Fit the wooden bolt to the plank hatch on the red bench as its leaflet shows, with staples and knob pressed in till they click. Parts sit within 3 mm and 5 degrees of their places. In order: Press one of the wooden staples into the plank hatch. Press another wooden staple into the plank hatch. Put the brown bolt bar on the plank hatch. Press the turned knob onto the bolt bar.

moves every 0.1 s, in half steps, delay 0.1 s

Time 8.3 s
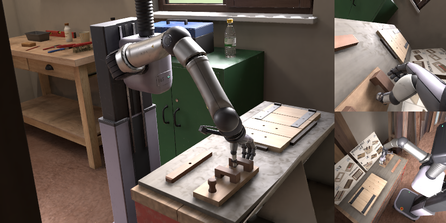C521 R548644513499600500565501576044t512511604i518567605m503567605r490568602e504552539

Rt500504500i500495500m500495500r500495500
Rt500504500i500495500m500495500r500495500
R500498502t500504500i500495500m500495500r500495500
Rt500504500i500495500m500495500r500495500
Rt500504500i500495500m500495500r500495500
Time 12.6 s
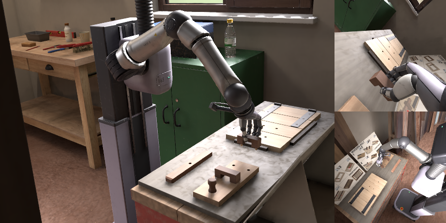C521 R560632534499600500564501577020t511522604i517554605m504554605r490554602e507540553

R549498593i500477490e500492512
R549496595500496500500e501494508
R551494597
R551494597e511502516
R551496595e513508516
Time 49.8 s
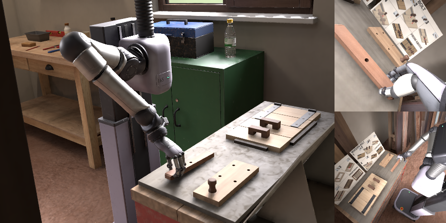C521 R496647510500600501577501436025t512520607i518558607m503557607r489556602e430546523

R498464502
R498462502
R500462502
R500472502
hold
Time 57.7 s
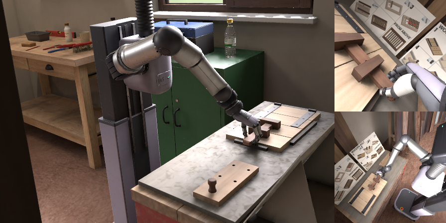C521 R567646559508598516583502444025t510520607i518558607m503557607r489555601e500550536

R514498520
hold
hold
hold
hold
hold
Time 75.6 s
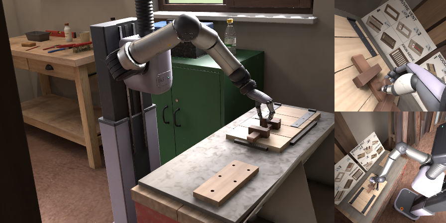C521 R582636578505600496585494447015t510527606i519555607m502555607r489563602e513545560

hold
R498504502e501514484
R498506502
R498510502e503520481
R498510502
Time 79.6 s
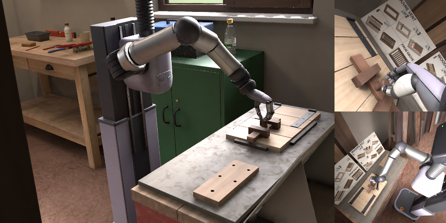C521 R582636578505600496584494447013t511528604i518554607m502552606r489544602e512547556

R498506502t507538477i498470486
R498508502
R498512502
R498514502
R498516502
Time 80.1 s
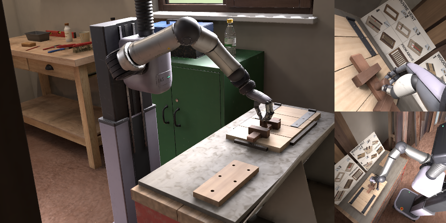C521 R582636578506600496584493447013t511528604i519555607m501552606r489543602e513547556

R500518502
hold
R500518502
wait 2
R500514502
R500508500
R500504500
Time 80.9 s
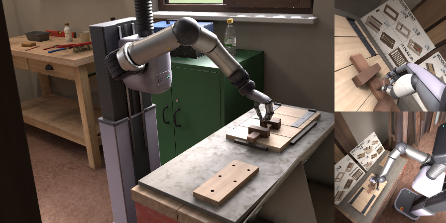C521 R582636578506600496584492447013t511528604i519555607m501552606r489543602e513548557

R500500500
R500496500
R498494500
R498494500
R498492500
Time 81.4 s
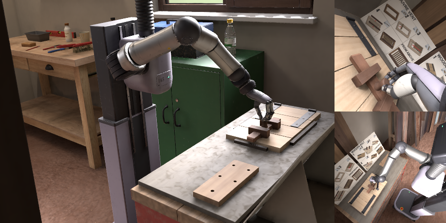C521 R582636577505600496584494447012t512528604i519555607m501552606r489543602e512547556

hold
hold
R498496502t504530486i498477491m502489495
R500498502t501511497i499492498m501496499
Rt500499500i499501500m500501500r500501500
R500498502t500498500i497503500m500502500r500503500
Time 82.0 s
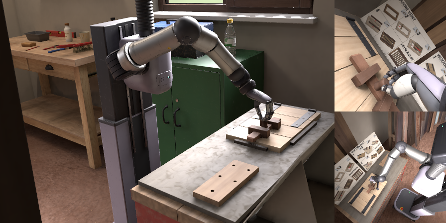C521 R582636577505600496584494447014t511527605i520555607m502552607r489543602e512547556

R498492502t500497499i499504499m500503499r500504500
R498482502t500497499i499504499m500504499r500505500
R498470502t501490500i499509499m500510499r500515500
R498458500t501483500i499514499m501516499r500519500
R489444494t501477501i499519499m501518500r500528500
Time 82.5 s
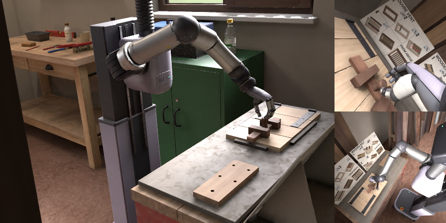C521 R582633578505600496585494447030t512519604i519563606m501561606r489555602e512546556

R477434486500502500500t500475500i499522499m501522500r500524501
R453428476t500480499m501520500r500520500
R429430466i500509498r500512499
R413434456r500508499
R406442452
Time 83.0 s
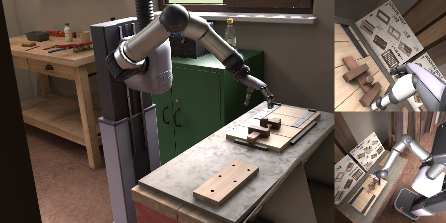C521 R572618572505600496584493446081t512490603i518586605m503589606r489588603e500534550

R408452451
R412462452
R426470458
R439478466e431488465
R462486480
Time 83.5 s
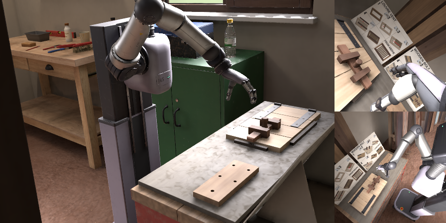C521 R556610563506600496584493446081t512489603i518586605m503590606r489590602e482526542

hold
hold
hold
hold
hold
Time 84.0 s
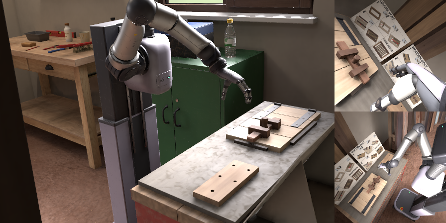C521 R553610562505600496584494446081t512489603i518586605m503590606r489590602e479526540

hold
hold
hold
hold
hold
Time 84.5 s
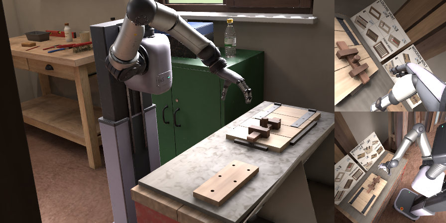C521 R553610562505600496584494446081t512489603i518586605m503590606r489590602e479526540

hold
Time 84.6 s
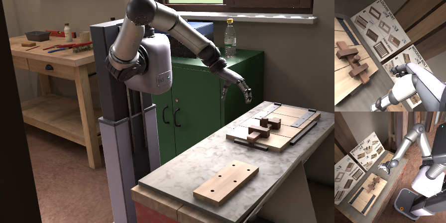C521 R553610562505600496584494446081t512489603i518586605m503590606r489590602e479526540

hold
hold
hold
hold
hold
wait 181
done
